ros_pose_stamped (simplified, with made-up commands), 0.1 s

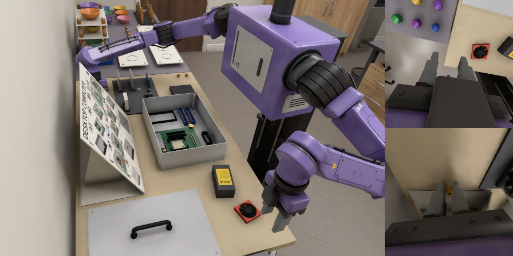R 573 -338 33, -4 31 -95, -99 -15 0, 16. L 280 420 170, 0 0 -100, -7 -100 0, 40. Base. Camera 652 685 740, -35 -70 -62, -92 39 8
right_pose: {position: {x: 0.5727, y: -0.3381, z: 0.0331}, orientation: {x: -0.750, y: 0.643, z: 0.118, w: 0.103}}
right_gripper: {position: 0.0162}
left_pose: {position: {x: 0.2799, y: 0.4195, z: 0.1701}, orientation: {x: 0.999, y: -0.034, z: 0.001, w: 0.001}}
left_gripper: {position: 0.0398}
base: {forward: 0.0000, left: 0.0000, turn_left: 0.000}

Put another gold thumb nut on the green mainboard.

right_pose: {position: {x: 0.5728, y: -0.3381, z: 0.0586}, orientation: {x: -0.750, y: 0.643, z: 0.119, w: 0.103}}
right_gripper: {position: 0.0003}
left_pose: {position: {x: 0.2799, y: 0.4199, z: 0.1701}, orientation: {x: 0.999, y: -0.035, z: 0.001, w: 0.001}}
